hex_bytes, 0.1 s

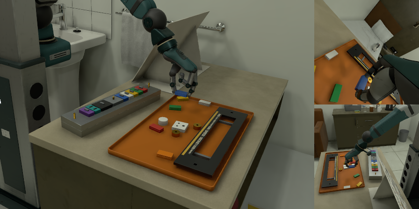R 105 387 933, -3 100 -6, 89 0 -45, 21, tips 15 21 124, 16 71 125, 7 44 63. Base. Camera 475, 3 43 90, 100 -6 0

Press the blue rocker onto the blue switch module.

7C97938057FB7FB825EF7800800800800800800800800800800800800
